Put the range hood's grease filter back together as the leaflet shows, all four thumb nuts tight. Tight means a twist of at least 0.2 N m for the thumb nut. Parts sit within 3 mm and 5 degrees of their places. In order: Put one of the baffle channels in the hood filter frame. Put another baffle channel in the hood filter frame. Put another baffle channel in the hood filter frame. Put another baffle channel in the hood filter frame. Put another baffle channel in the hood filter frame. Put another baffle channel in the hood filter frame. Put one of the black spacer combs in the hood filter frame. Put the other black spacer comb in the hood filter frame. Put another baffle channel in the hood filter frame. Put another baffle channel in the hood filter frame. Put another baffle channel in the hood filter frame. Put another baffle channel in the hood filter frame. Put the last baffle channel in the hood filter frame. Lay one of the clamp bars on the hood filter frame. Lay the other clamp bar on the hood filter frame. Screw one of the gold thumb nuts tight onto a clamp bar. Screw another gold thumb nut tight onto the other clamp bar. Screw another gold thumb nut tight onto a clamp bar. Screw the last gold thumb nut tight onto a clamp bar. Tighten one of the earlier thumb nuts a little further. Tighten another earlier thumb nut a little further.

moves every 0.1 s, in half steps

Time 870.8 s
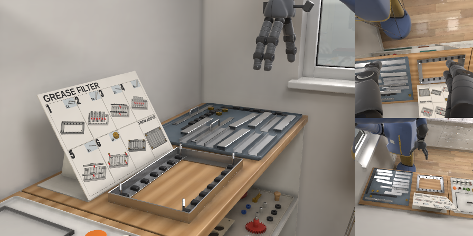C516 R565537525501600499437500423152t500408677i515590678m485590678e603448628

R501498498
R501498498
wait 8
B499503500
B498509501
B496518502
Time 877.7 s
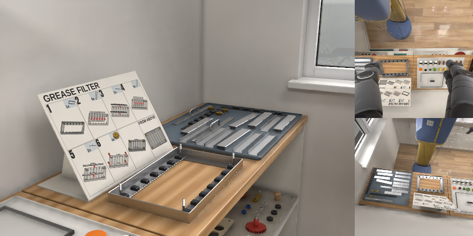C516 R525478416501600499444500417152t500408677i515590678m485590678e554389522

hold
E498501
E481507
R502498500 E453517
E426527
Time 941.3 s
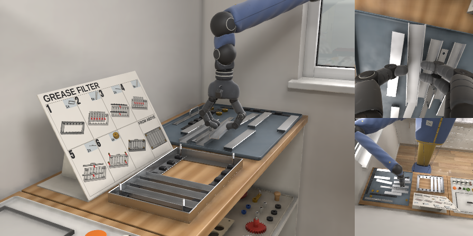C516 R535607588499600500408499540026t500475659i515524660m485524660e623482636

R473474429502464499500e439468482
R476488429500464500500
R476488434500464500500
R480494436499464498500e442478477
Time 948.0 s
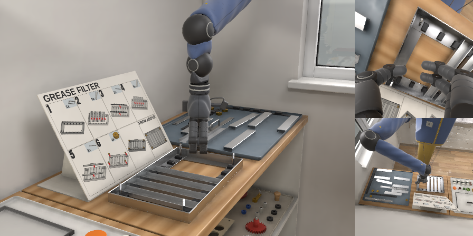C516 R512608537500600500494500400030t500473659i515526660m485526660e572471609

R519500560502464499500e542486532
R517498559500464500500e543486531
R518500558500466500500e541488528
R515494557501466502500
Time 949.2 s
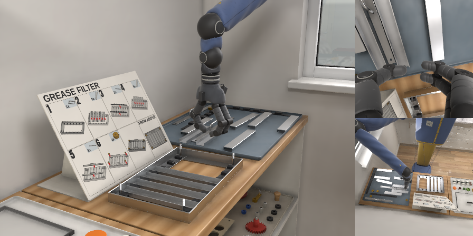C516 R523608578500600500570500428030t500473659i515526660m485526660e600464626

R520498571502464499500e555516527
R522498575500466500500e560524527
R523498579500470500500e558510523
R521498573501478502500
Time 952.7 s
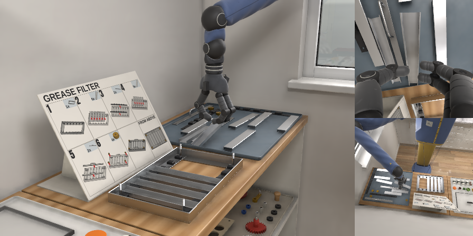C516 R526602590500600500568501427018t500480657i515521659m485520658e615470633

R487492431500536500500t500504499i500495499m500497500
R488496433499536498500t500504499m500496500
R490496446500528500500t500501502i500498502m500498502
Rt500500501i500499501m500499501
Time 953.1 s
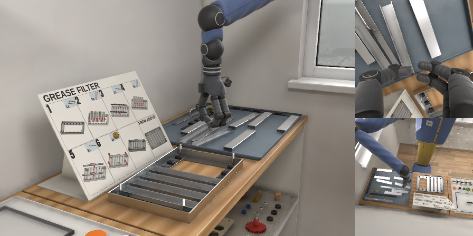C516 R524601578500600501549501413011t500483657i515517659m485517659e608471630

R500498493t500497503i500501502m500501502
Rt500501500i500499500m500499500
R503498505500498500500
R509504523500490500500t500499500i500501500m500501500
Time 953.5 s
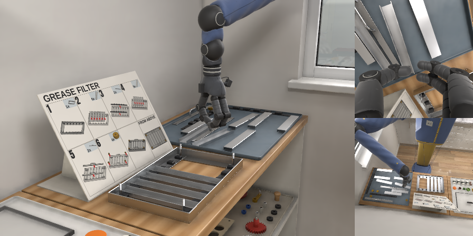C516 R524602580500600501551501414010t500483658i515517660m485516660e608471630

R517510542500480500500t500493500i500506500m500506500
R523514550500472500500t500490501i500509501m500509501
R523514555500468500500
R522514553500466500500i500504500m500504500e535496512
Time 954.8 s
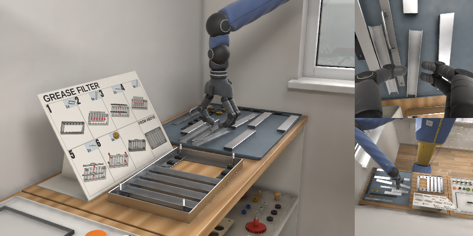C516 R532608599500600500576500435030t500473658i515525660m485525660e621472635

R494514492
R490526490i500502500m500502500
R494532492
R499530496
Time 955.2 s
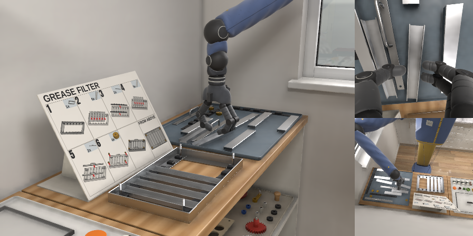C516 R530614598500600500576500435034t500471658i515527660m485527660e618475634

R502522496
R502514496
R501504497
hold
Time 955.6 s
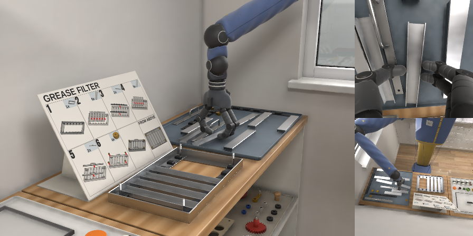C516 R531617598500600500576500435034t500471658i515527660m485527660e618478634

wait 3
R500496500
hold
hold
Rt500503500i500498500m500498500
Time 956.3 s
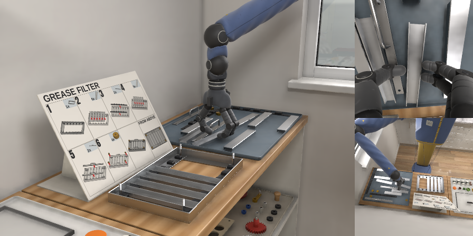C516 R530617598500600500576500435034t500471658i515527660m485527660e618478634

Rt500511500i500490500m500490500
R501498497t500503499i500499499m500498499
Rt500503499i500498499m500498499
Rt500503497m500499498
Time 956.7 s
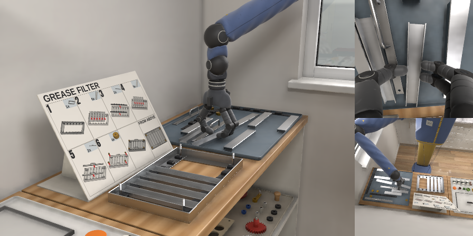C516 R530617598500600500576500435027t500475658i515524659m485524660e618478634

Rt500505498i500497499m500497499
hold
R502480496500502500500t500505498i500496499m500496499
R501454494500504500500t500506498i500495499m500495499e509474503
R495436475500514500500t500506497i500494498
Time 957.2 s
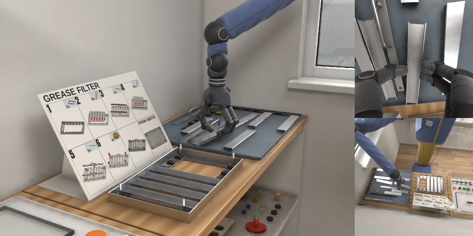C516 R530613598500600500575500434026t500476659i515524660m485524660e619475634

R490432446500528500500t500507497m500494498
R483446429500536500500
R481468423499538498500t500509496i500493497m500493497
R480484422499538498500e451504483
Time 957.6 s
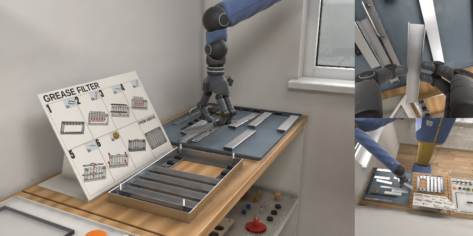C516 R528603587499600500560501420026t500476659i515524660m485524660e613472632

R482492425499538498500
R484494428500536500500t500510495i500492497m500492497
R487496431500536500500
R485496433500538500500t500511494i500491496m500491496
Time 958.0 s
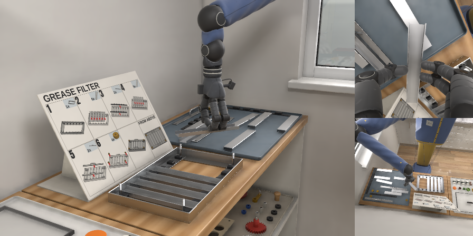C516 R523601569500600500530500405026t500476659i515524660m485524660e603474628

R484498431500536500500
R484498431500536500500t500512494i500490496m500490496
R484496431498538501500
R485496430498538501500t500513493i500489495m500489496
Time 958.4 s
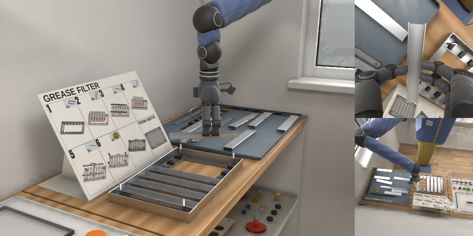C516 R519601554500600500502500400026t500476659i515524660m485524660e593478623

R484498431500536500500
R482498428500536500500t500514492i500488495m500489495
R483498422500538500500
R481500416500536500500
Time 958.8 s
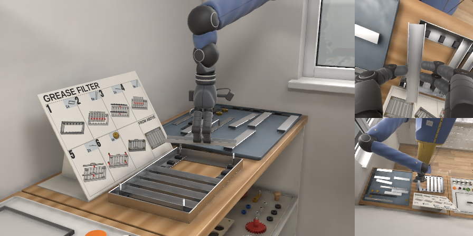C516 R516601539500600500473500404026t500476659i515524660m485524660e581482616

R479506410500536500500
R480514419498528501500e432470447
R484522431498516501500e439466450
R490524454500508500500e467506470
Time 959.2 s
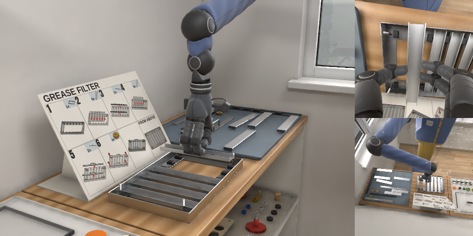C516 R511605521500600500454500411026t500476659i515524660m485524660e566480604

R499528481e492532491
R501518497e500516500
hold
hold
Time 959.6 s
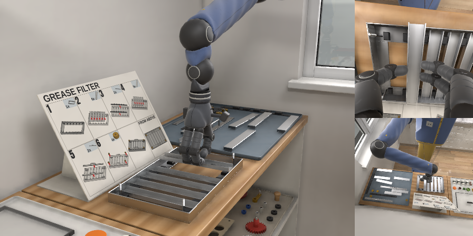C516 R511609519500600500453500412026t500476659i515524660m485524660e565483603

hold
hold
hold
hold
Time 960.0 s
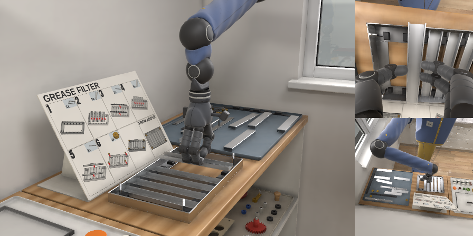C516 R511609519500600500453500412026t500476659i515524660m485524660e565483603

R502500499
hold
hold
hold
hold
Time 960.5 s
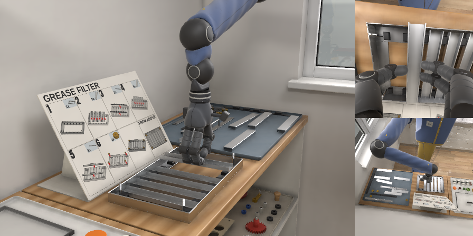C516 R511609519500600500453500412026t500476659i515524660m485524660e565483603

R496500501500502500500
R492502503
R494504502
R499506498
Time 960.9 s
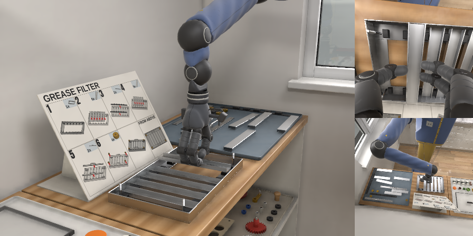C516 R509611520500600499452500412026t500476659i515524660m485524660e565484603

R501506497
R501506497501500502500
R501508497
R499508496
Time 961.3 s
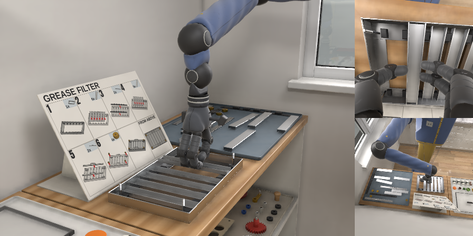C516 R510613520500600500452500412026t500476659i515524660m485524660e565486603

R499506496
R501506497
R501508497
R501508497
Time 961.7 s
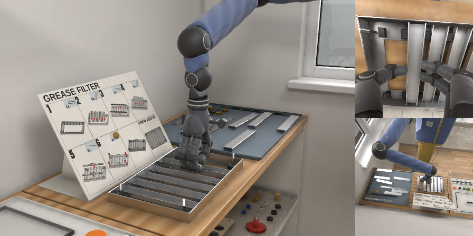C516 R509615520500600500452500412026t500476659i515524660m485524660e565487603

R501508497
R501508497
R501508497
R501506497
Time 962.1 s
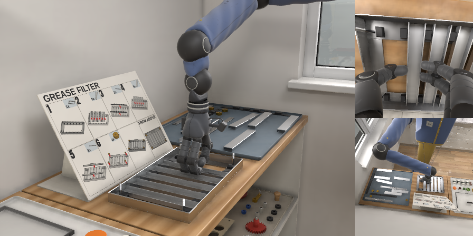C516 R509617520500600500452500412026t500476659i515524660m485524660e564489602

R501498497
hold
R501498497
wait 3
R501496497t500513493i500489495m500490497
Rt500506497i500495498m500496499
R501494497t500499500i500501500m500501500
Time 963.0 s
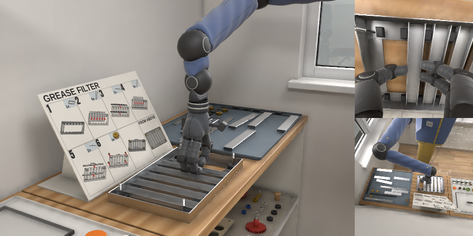C516 R509617520500600500452500412026t500476659i515524660m485524661e564489602

Rt500498500i500502500m500502500
R501492497t500497500i500503500m500503500
R502486499i500501500m500502500
R500472507500498500500
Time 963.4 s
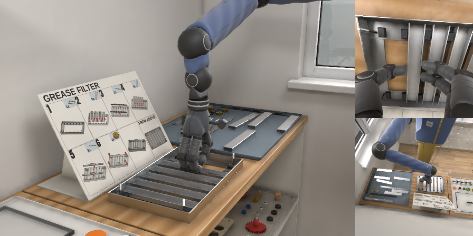C516 R510615520500600500452500412030t500473659i515526660m485526661e565488603

R499460520500494500500
R497462548502484499500
R494472572503472498500
R494482575503466498500t500500499m500499499e533468530
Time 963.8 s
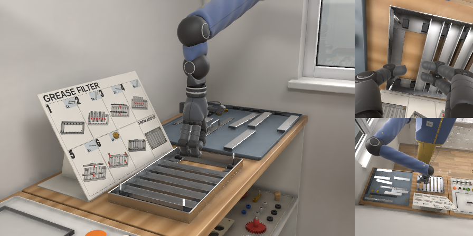C516 R509608533500600501466501406031t500473659i515526660m485526661e570481608

R493488571502464499500e533474526
R493492563502464499500e528478522
R496496561504464499500
R495494559506464501500
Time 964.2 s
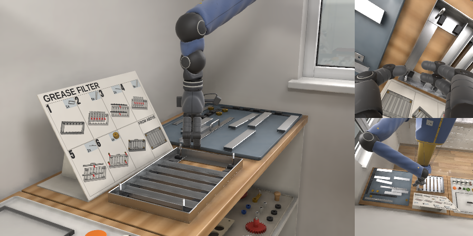C516 R507607548500600503494503400030t500473658i515526660m485526660e576475613

R495496557503464501500
R494492555503464501500
R495494557503466501500
R496496554503466501500
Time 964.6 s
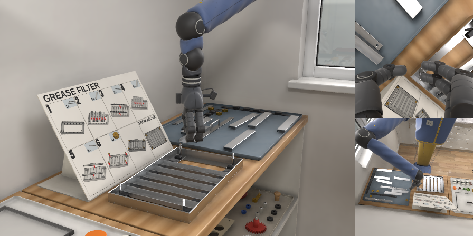C516 R506606561499600504521504402030t500473658i515526660m485526660e582472617

R496496554503464501500e522482511
R496494554504464502500
R498492553504466502500
R494490555504464502500
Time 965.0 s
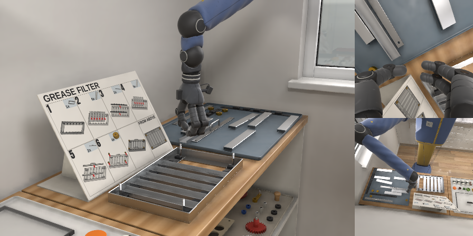C516 R505605573497600505547506412030t500473658i515526660m485526660e587468619

R495496557503464501500
R495496559503464501500
R495494559502464503500e522488511
R497494563502466503500
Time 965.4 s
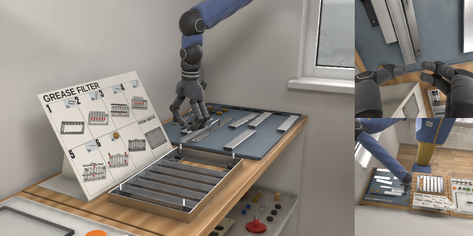C516 R503605587494600506569508429030t500473658i515526660m485526660e593465622

R495494567502466503500
R495494574503466501500
R493492578501468502500
R492494573501476502500
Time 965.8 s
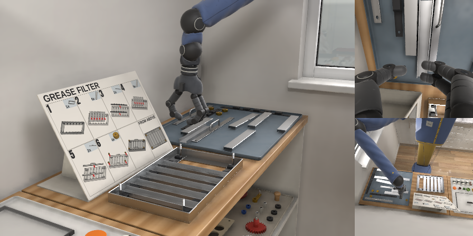C516 R502604602492600505584509446030t500473658i515526660m485526660e599463625

R496496564501488502500e511498505
R496494547501496502500
R498494528
R499496513
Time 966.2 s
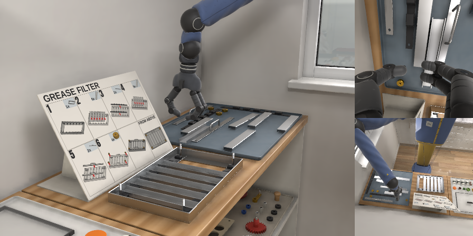C516 R501604614491600504587510451030t500473658i515526660m485525660e601461626

hold
R501496497
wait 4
R499496496
hold
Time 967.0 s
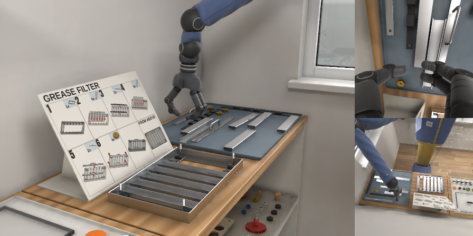C516 R501604614491599505587510451030t500473658i515526660m485525660e601461626

hold
hold
R500506500t500492500i500509499m500509500
R497514502t500488507i500517512m500517512
R495522503t500485512e486518497
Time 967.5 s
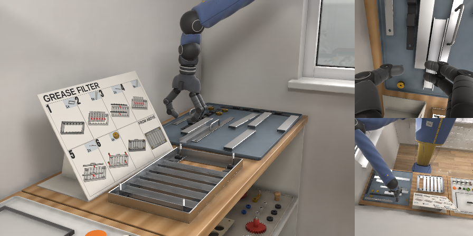C516 R501605614491599505587510451044t500467660i515533663m485533663e601463626

R495522503501502502500t500491510e482516495
R497522499t500494506e488516496
R499524498e492526498
R499516498t500496502
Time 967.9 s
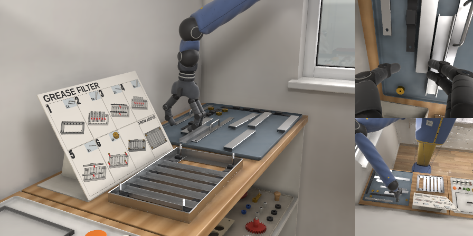C516 R500612615491599505586510450064t500456671i515543672m485543672e598466626

R499510498t500499500
R497504499t500501499
R496504501
R491502501
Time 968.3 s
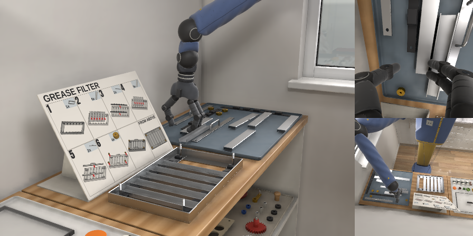C516 R499613616491599505586510450064t500456671i515542672m485542672e597467625

R490502502
R492502503
R496500501i500501501m500500501
R498496501
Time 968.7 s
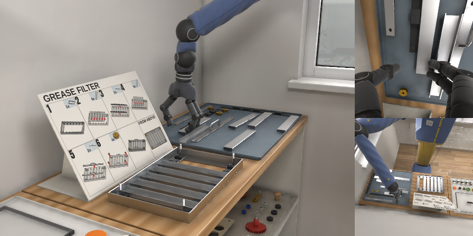C516 R497613617491600505586510450064t500456671i515543672m485543672e596467625

R506490505500500500500
R522480521498500497500m500499500
R539472539497500492500e538514520
R554474553496500491500i500499500
